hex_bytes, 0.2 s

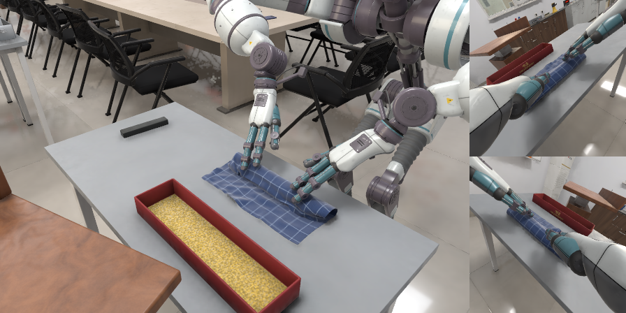R 94 555 895, 18 98 -3, -48 6 -88, 35, tips 72 128 92, 38 177 120, 7 189 126. L 251 555 714, -1 98 18, 94 -6 35, 37, tips 72 -128 92, 38 -180 117, 7 -189 126. Base. Camera 1363, -1 55 84, 100 2 0

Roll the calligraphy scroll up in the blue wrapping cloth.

8177C8807800800800B4E800800800800800800800800800811839809800800800B1E800800800800800800800800800800800800
